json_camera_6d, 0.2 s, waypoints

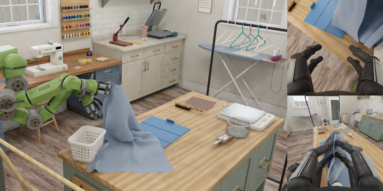R -194 -38 1874, 80 12 59, 53 32 -79, 0, tips 19 -5 148, 18 6 146, -18 4 146, -18 -5 147. L -278 101 2088, 58 69 44, -10 59 -80, 70, tips 19 43 147, 18 -43 146, -18 -42 146, -18 43 146. Camera 1924, 5 -93 -36
{"right": {"position": [-0.194, -0.038, 1.874], "rotation": [0.285, -0.938, -0.196, 0.526, 0.324, -0.786], "gripper": 0.000, "thumb": [0.019, -0.005, 0.148], "index": [0.018, 0.006, 0.146], "middle": [-0.018, 0.004, 0.146], "ring": [-0.018, -0.005, 0.147]}, "left": {"position": [-0.278, 0.101, 2.088], "rotation": [0.807, -0.419, -0.416, -0.103, 0.593, -0.798], "gripper": 0.070, "thumb": [0.019, 0.043, 0.147], "index": [0.018, -0.043, 0.146], "middle": [-0.018, -0.042, 0.146], "ring": [-0.018, 0.043, 0.146]}}

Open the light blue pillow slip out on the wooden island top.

{"right": {"position": [-0.192, -0.073, 1.911], "rotation": [0.246, -0.947, -0.205, 0.579, 0.313, -0.752], "gripper": 0.000, "thumb": [0.018, 0.031, 0.121], "index": [0.018, -0.039, 0.110], "middle": [-0.018, -0.039, 0.110], "ring": [-0.018, 0.039, 0.109]}, "left": {"position": [-0.278, 0.101, 2.087], "rotation": [0.812, -0.423, -0.402, -0.093, 0.586, -0.805], "gripper": 0.071, "thumb": [0.019, 0.043, 0.147], "index": [0.018, -0.043, 0.146], "middle": [-0.018, -0.043, 0.146], "ring": [-0.018, 0.043, 0.146]}}
